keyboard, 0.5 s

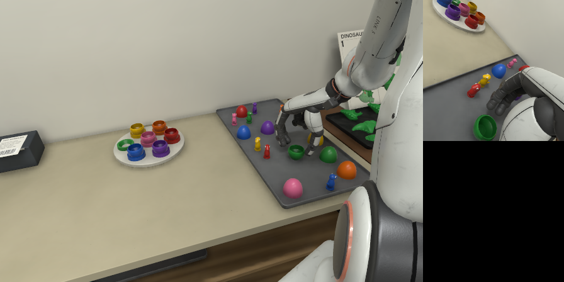R 227 470 678, 0 100 -1, -65 0 76, 59, tips 21 26 177, 34 106 178, 9 106 178, -14 57 94, -30 56 84. Base. Camera 521, -3 55 84, 100 6 0

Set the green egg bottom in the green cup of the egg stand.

> f12 x1
